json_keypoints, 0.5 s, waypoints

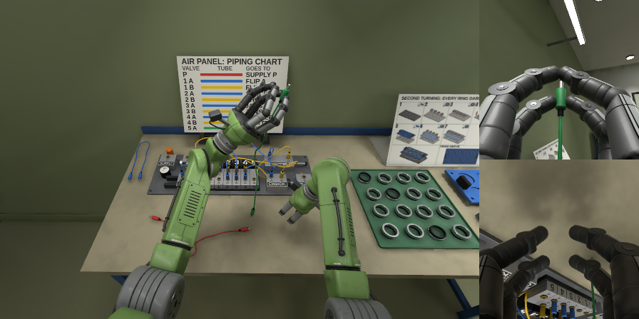R 530 -170 78, 19 21 -96, -73 68 0, 21, tips 18 -19 147, 18 18 147, -18 18 147, -18 -19 147. L 582 -82 478, 21 -70 68, -93 -35 -7, 0, tips 18 6 146, 18 -7 146, -18 -9 147, -18 15 147. Base. Head 0 46. Camera 114 -1 749, 70 0 -72, 0 -100 0
{"right": {"points": [507.0, -194.9, 193.0, 544.7, -183.9, 77.8, 514.7, -156.2, 77.8], "thumb": [18.4, -18.5, 146.8], "index": [18.4, 18.3, 146.8], "middle": [-18.4, 18.5, 146.9], "ring": [-18.4, -19.0, 147.0]}, "left": {"points": [556.6, 2.4, 396.6, 572.9, -85.1, 477.7, 591.6, -78.1, 479.1], "thumb": [18.3, 6.0, 146.0], "index": [18.4, -6.6, 146.0], "middle": [-18.4, -9.4, 146.5], "ring": [-18.4, 14.7, 147.2]}, "base": [0.0, 0.0, 0.000], "head": [0.000, 0.798]}

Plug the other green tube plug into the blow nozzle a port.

{"right": {"points": [511.3, -122.6, 153.9, 537.8, -101.9, 37.0, 507.2, -76.4, 41.4], "thumb": [18.4, -18.1, 146.8], "index": [18.4, 18.4, 146.7], "middle": [-18.4, 18.6, 146.8], "ring": [-18.4, -19.1, 146.9]}, "left": {"points": [556.8, 2.6, 396.6, 572.8, -85.0, 477.6, 592.1, -77.7, 479.1], "thumb": [18.3, 3.4, 144.8], "index": [18.4, -1.9, 144.0], "middle": [-18.4, -2.6, 144.1], "ring": [-18.4, 4.7, 143.4]}, "base": [-0.2, -0.2, 0.000]}
